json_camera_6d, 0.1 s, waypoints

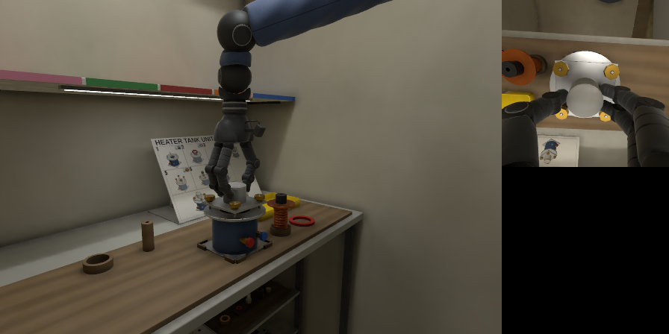R -39 49 735, 0 99 17, -67 12 -73, 48, tips 0 -38 176, 15 32 178, -15 34 178. Base. Camera 344, 1 -99 -17
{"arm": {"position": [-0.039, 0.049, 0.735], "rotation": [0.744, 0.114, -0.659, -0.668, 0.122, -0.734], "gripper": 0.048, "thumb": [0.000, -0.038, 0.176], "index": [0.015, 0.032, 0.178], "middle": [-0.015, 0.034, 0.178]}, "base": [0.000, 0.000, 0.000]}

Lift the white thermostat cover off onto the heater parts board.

{"arm": {"position": [-0.038, 0.010, 0.729], "rotation": [0.744, 0.118, -0.658, -0.668, 0.122, -0.734], "gripper": 0.033, "thumb": [0.000, -0.016, 0.170], "index": [0.015, 0.015, 0.173], "middle": [-0.015, 0.017, 0.173]}, "base": [0.000, 0.000, 0.000]}
